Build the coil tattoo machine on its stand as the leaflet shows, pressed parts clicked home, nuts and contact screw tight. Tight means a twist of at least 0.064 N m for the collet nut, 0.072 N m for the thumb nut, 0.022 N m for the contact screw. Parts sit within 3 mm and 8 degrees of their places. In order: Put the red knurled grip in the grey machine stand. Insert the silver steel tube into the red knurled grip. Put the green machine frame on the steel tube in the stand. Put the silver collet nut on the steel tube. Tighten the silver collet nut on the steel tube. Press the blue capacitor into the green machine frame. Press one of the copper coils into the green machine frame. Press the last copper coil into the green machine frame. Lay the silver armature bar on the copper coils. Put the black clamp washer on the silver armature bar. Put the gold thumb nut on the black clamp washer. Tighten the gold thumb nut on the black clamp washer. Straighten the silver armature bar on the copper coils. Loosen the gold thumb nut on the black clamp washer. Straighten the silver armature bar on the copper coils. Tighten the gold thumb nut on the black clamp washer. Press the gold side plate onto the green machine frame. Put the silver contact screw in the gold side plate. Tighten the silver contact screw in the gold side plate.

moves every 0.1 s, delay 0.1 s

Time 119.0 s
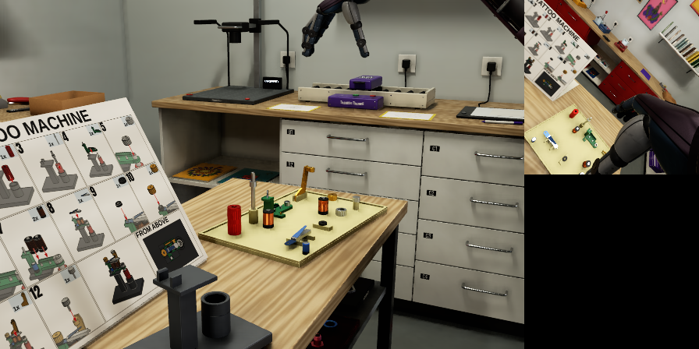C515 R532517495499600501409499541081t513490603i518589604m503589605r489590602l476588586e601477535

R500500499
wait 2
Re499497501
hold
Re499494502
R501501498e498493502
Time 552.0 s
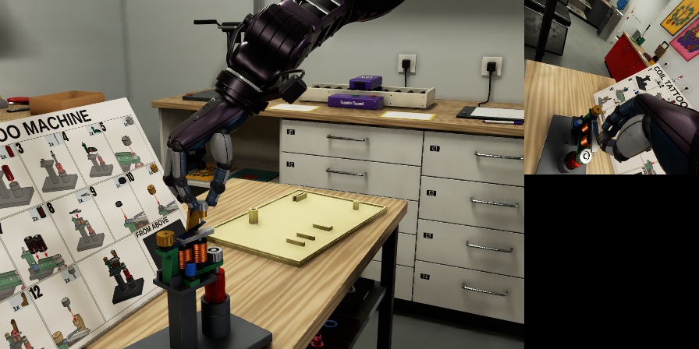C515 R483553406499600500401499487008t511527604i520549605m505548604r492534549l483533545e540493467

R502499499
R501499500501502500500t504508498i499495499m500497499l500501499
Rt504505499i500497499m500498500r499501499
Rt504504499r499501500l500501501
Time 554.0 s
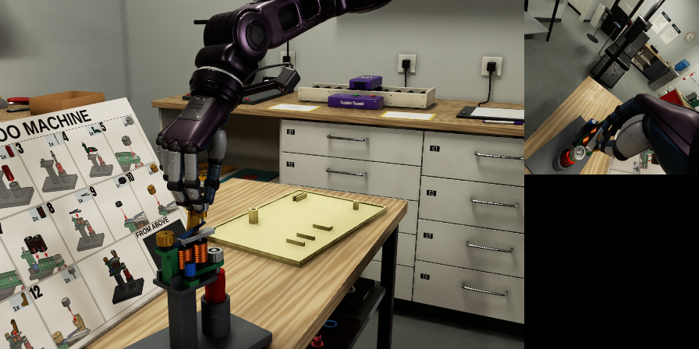C515 R483553407500600500446499416012t513526604i520551606m506550605r492534555l482533550e540489472

R501499500500502501500t500506498i499495498r500500497l501500498
R502500500500513500500t500503499i499497499m500499500e500499505
R503500499500526500500t501503499m500499500l501500498e502506506
R503500498500536500500t501505499i500497499m499498499r500500498l500500498e504512502
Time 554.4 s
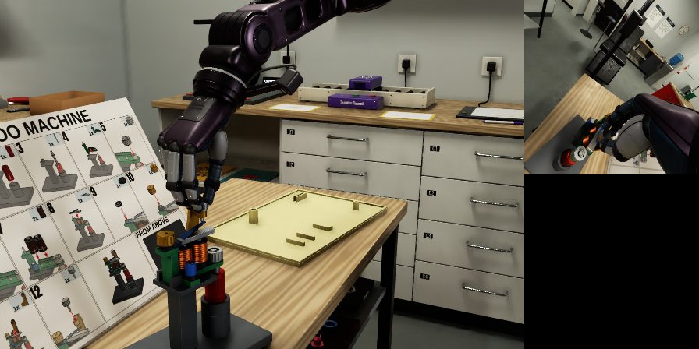C515 R484553407500600500432500427010t512527603i520550605m506550605r492534553l483533548e540490473

R501499498500541501500t502506499i500496499m499497499r500500498e504513496
R501499499500543501500t502507498m499496498r500500498l500500498
R501499498500544500500t502508498i499496499m500495498r500500498
R500499498500533500500i498495498r500500498l500501498
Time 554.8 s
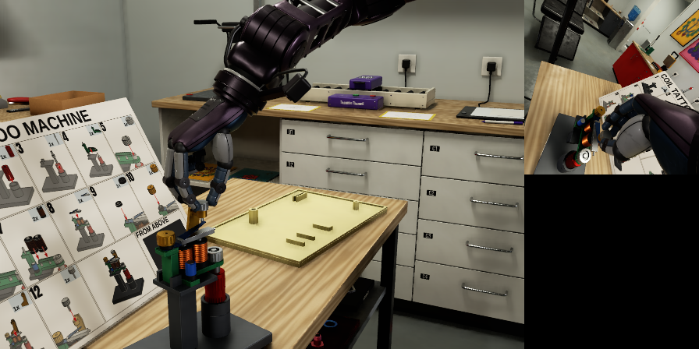C515 R483553407499600500403499476009t512528603i520549605m505549604r492534550l482533545e541495470

R501499498501517501500t503509497i498495498m500495498r500500498
Rr500501498l500501498
Rt504507498i500497499m500497499
R501499500500500500500l500501499
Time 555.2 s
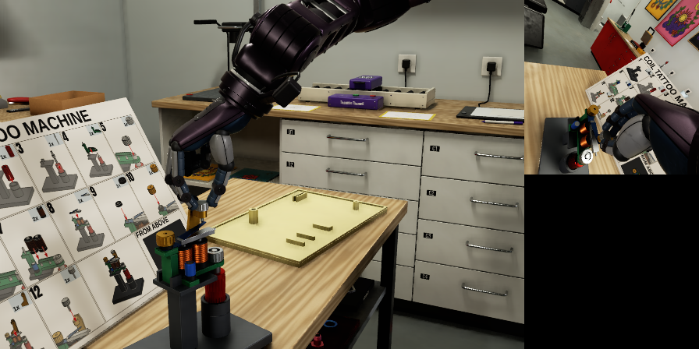C515 R483553406499600501400499491009t511527604i520549605m505548604r492534548l482534543e541496467

R501499500500501500500t503505499i500498499m500498499
R501499499500503500500t500501500i499499500m500499500
R501499499500501500500t499499500i499501500m500501500l500499501
R501496498500483500500t499497500i499503500m500504500
R501494499500464499500t500495500i500507500m500507500r500500501e498488520
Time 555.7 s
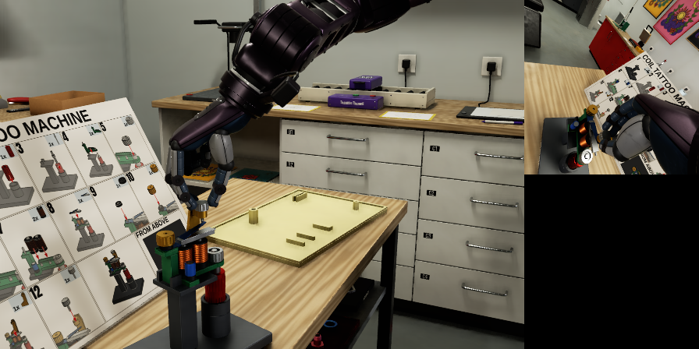C515 R483553406499600500400499491011t511526604i520550605m505549604r492534548l482534543e541495468

R502495500500454499500t501490500i500510500m500511500l500499503e497485521
R502499501500453500500t501493500r500499505e497485514
R501502500500455500500t501496500m500506501r500499504e497490505
R500503499499459500500t501502501i500500501m500500501r500500506l501500504e499499495
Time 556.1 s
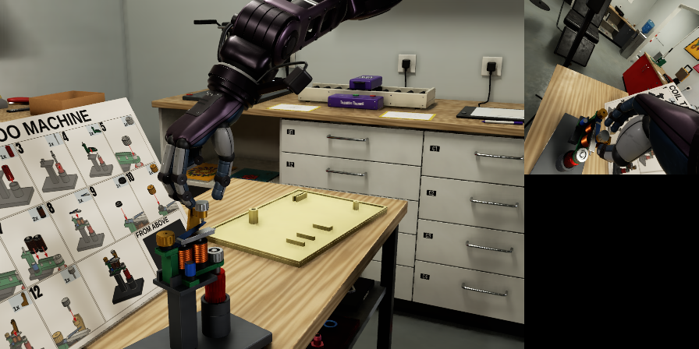C515 R484552407500600501424500435029t512518604i519560605m505560604r492534551l482533546e540490473

R500503498499470500500t501506501i500490501m500490501e501505493
R501501498499485501500i500490500e501504495
R502500499t500506500m500494500l500500501
Rt500506499m500497499
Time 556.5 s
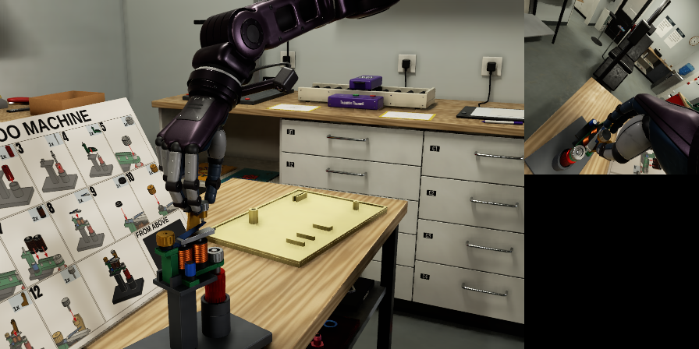C515 R484553406499600500451499413017t513523605i520552606m505552606r492534555l482533550e540491471

Rt500503499i500497499m500498499
Rt501506498i500495499m500496499r500500499l500500499
Rt501508497i499494498m500495498r500500497l500500498
Rt500504499i499496499m500498499
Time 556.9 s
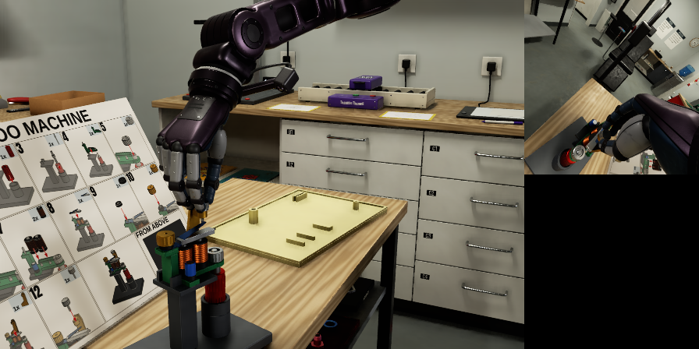C515 R484553407499600500450499413010t513527604i520550605m505549605r492534555l482533549e540491471

R501499499500510500500t500504499m500498499l501500498
R501499499500525500500t500505499i499496499r500500498l501500498e503505507
R502499499500537500500t501506498i500495498m500497499r499500498e505512506
R501499499500542500500t502507498r499500498l500500498
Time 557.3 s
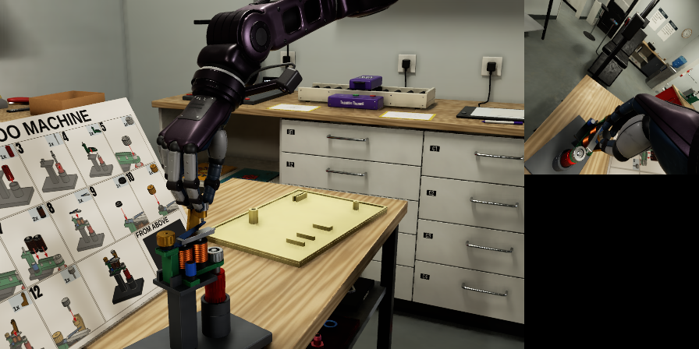C515 R484553406500600500433500426009t511527604i520550605m505549605r492534552l483533547e541493473

R500499499500543501500t503508498i499495499m500496499r500500498l500500498
R500499499500544501500t504509498i499495499m500495498r500500498
R501499498500535501500r500501498l500500498
Rt504511497i499493498m500496498r500501498
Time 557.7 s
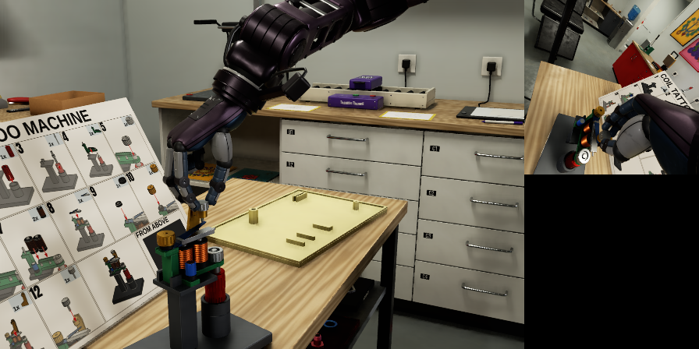C515 R483553407499600500403499476008t511528604i520549605m505548604r492534550l482533545e542497469

R501500499500505500500t505509497m500498499l500501499
R501500499500501500500t505506498i498495498m500499500
Rt505504500i498496499m500501501r500501500
Rt504503500l500501501
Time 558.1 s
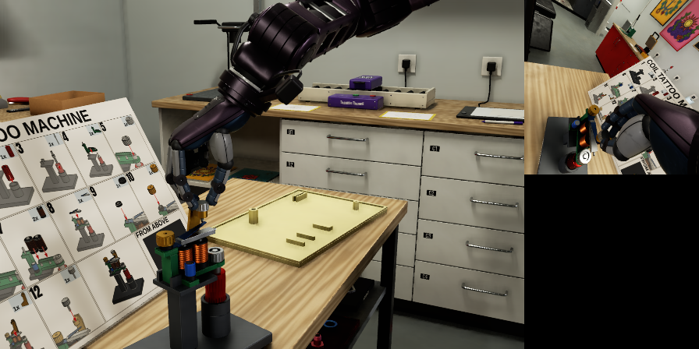C515 R483553407499600500401499485008t511527604i520549606m505547604r492535548l482534543e542498468

Rt504504499r500500501l500500501
Rt504504499i499496499r500500502l500500502
hold
R501501498t502503500i500497499r500500502
Rt501502500l500499501
Ri500498499m500501500r500499502l500499502
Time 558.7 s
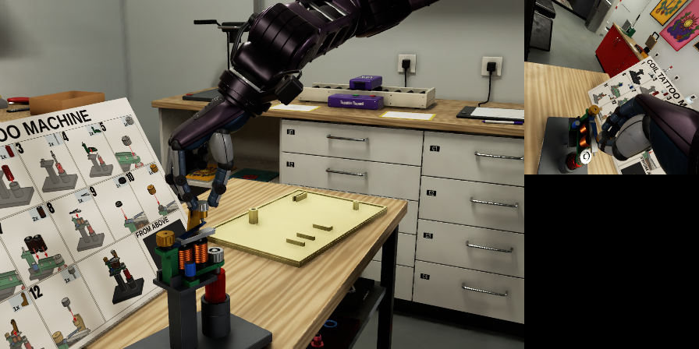C515 R483553406499600500401499485010t513526605i520549606m505548605r492535551l482534546e542498468

Rt500502499
Rr500499502
Rt500501500i500499500
R501500499500503500500r500500499
R501499499500502500500t500499500i500501500m500501500l500500499
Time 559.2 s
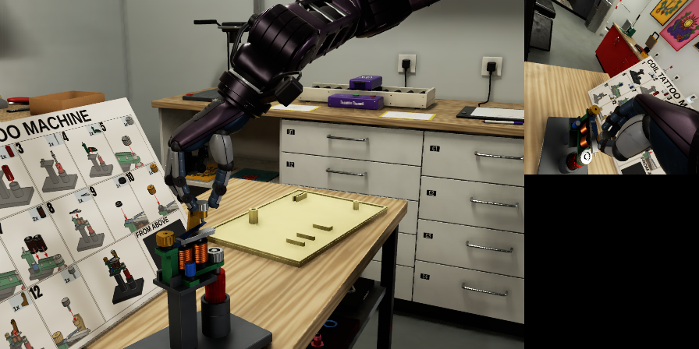C515 R483553406499600500401499487011t513525605i520549606m505549605r492534553l482533547e542498467

R501497499501485500500t500497500i500503500m500503500
R501495499501466500500t500495500i500506500m500505500
R501495500500455500500t500491500i500512500m500512500r500500502l500500501e497485519
R502498501500452499500t500494500i500509500e496484512
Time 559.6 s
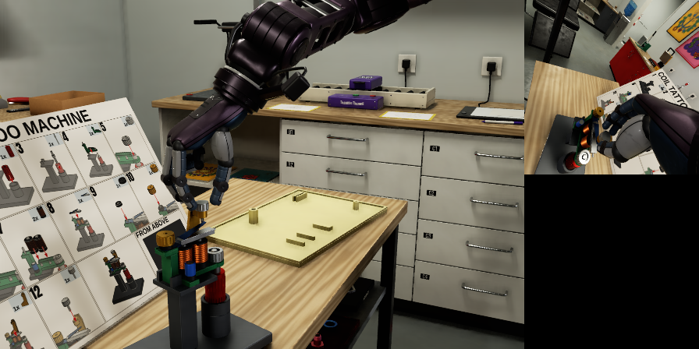C515 R484552406499600501413500451022t513521605i520555606m505554605r492534552l482533547e542495472

R501501500500454500500m500507501e496489502
R500503498499458500500t500502500i500499500m500500501r500500503l501500503e498499491
R499502497498469500500t500508500i500493500m500489501e500504488
R501501498m500489500
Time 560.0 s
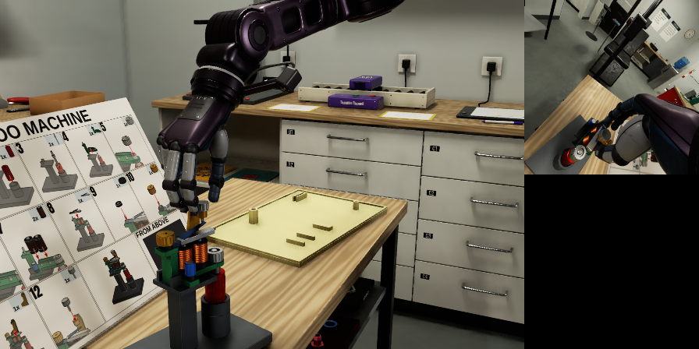C515 R484553406500600500452500412026t513519605i520558606m505558606r492534555l482533550e541493470

R502500499500495501500i499493499m500493499
Rt500505500i499495500m500497499
Rt500504499i499497499m500497499r500500499
Rt500508498i500496499m500495499r500500498l500500498
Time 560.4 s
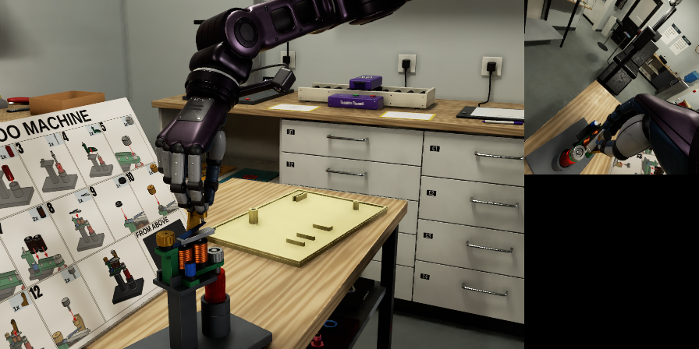C515 R484553406499600499456499410012t513526605i519551605m505550605r492534555l482533550e541493470

Rt501512496i499494498m499493498
R501499499500501500500r500500497
R501499499500511500500m500494497l500500498
R501499499500525500500r500500498e502500509
R502499499500536500500m500495498r500500498l501500498e502502509
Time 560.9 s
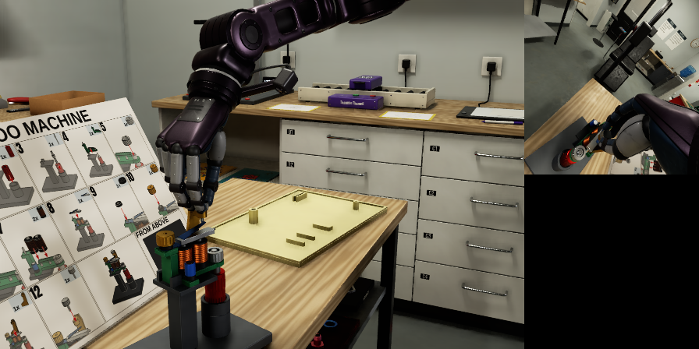C515 R484554406499600500443500418009t512528604i519550605m505548605r492534552l482533547e541493472

R502499499500542500500r500500498l501500498e502505504
R502499499500543500500
R501499499500544501500t504509498r499500498l500500498
R501499499500535501500t505508498r499500498l500500498
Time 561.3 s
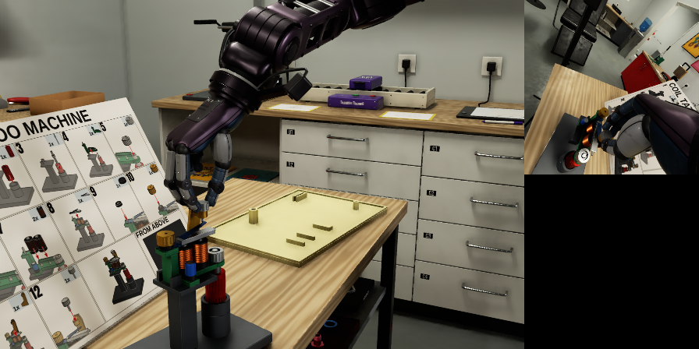C515 R484553406499600500407499463009t509528604i519549605m505550606r492534550l483533545e542496471

R501499499500519501500t506507498i500498499
R501499500t507506498i501500500m499494497r500501499l500501499
Rt504505499i501501501
Rl500501501
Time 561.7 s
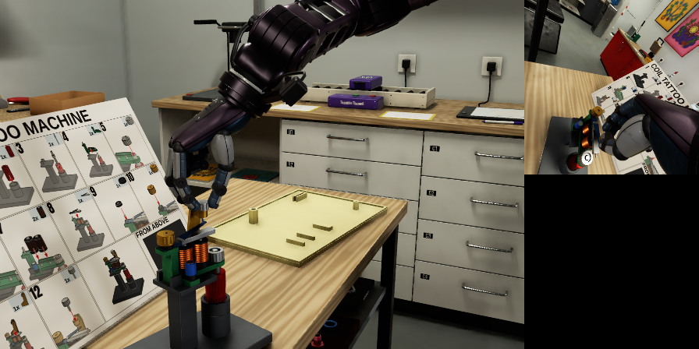C515 R483553406499600500402499479009t515528604i520549605m505550606r492534548l482534544e542497469

Rt500508498i499497499m500492496r500501500l500501500
Rt499507498i499497499m500493497
Rt500503499i500499500m500497499
Rt500499500i501502501m499501500r500499500l500499500
Rt500497500i501504501m499503500
Rt500495500i500506500m500505500
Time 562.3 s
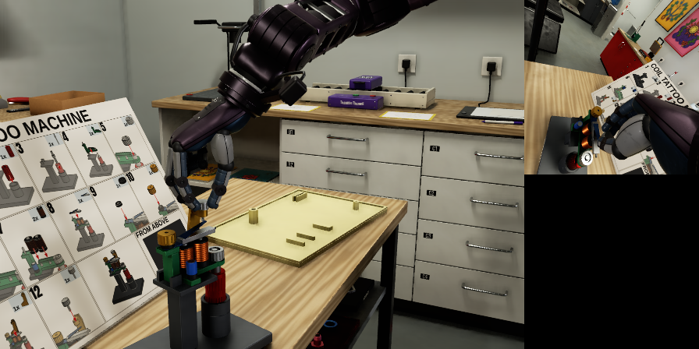C515 R483553406499600500402499479010t515527604i520548605m505551606r492535548l482534544e542497469

Rm500504500
Rt500499500
R501500499t499500500i500503500m500503500r500500501l500500501
Rm500502499r500500503
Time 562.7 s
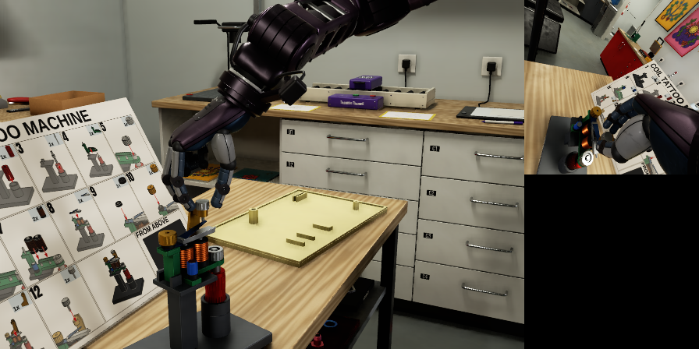C515 R483553406499600500402499479018t515523604i520554605m505555606r492534548l482534544e542497469

Rt498500500m500501499r500499503l501499504
Rr500499503
Rr500500504l500500503
Rl500500502
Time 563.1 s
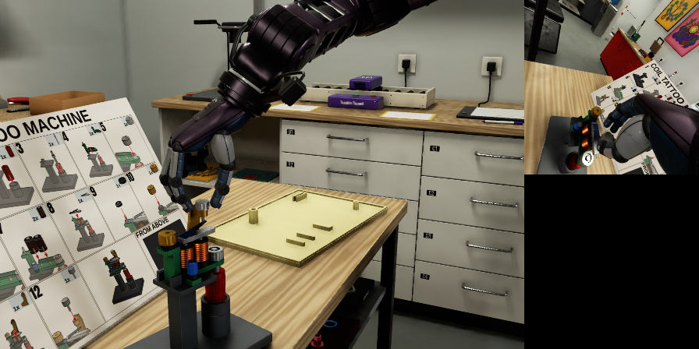C515 R483553406499600500402499479020t513523604i520556605m505556605r492533552l482533548e542497469

hold
R501496499r500500501l500500502
R501487499r500500501
R502478499t500491500i500509500m500508500
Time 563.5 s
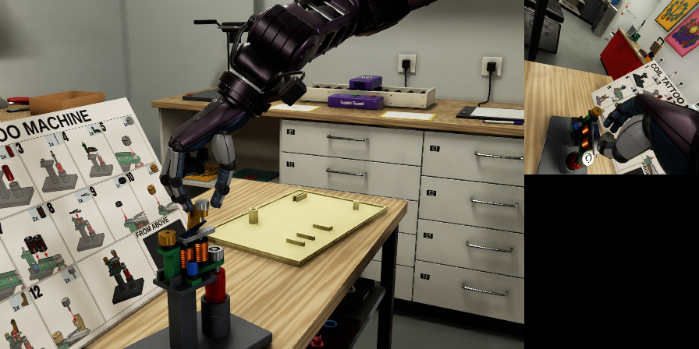C515 R483552406499600500402499479020t513523604i520556605m505556605r492534555l482533550e542496469

R506472500t500480500i500520500m500520500
R512469501m500518500e496484511
R522466501e496480515
R530464501e495471517
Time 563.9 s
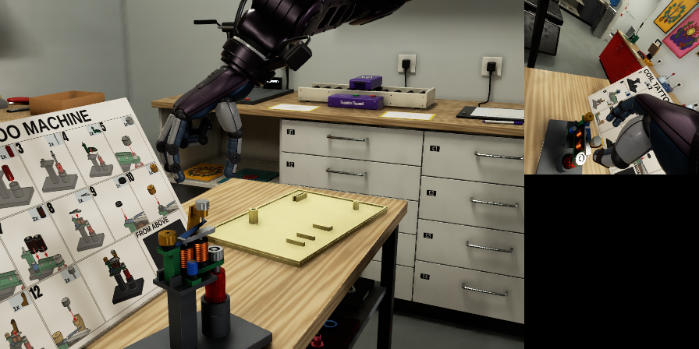C515 R486541407498600500402498479055t513506605i520574605m505574605r492534555l482533550e540490474

R533464501e494464516
R530468501e494462512
R524477501e496468507
R516485501e498476504
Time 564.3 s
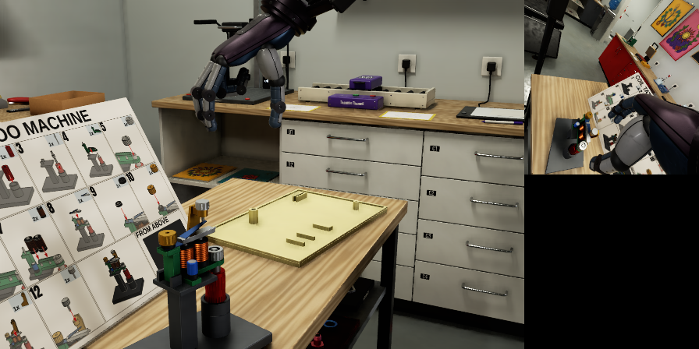C515 R498528407498600500402498479059t513503604i520575605m505575605r492534555l482533550e538477479

R508492500
hold
hold
hold
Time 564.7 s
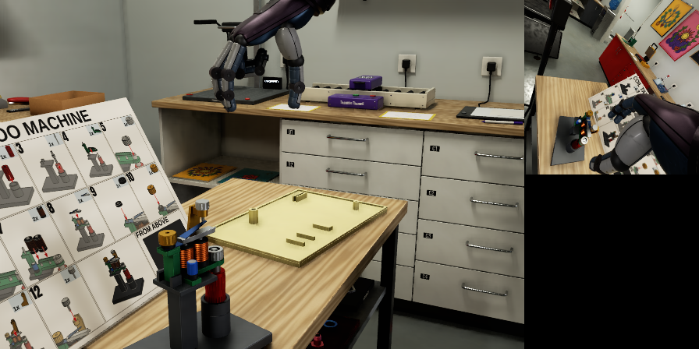C515 R501525408498600500402498479060t513503604i520575605m505575605r492534555l482533550e538474480

hold
hold
hold
hold
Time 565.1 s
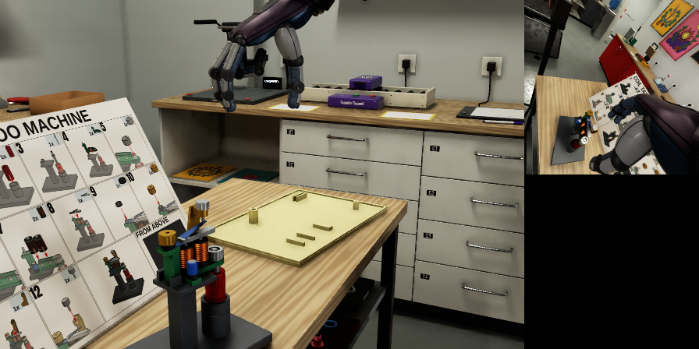C515 R501525408499600500402499479060t513503604i520575605m505575605r492534555l482533550e538474480

hold
hold
hold
hold
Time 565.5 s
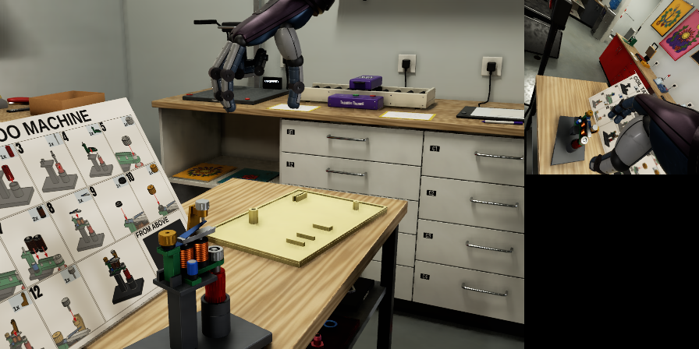C515 R501525408499600500402499479060t513503604i520575605m505575605r492534555l482533550e538474480

done
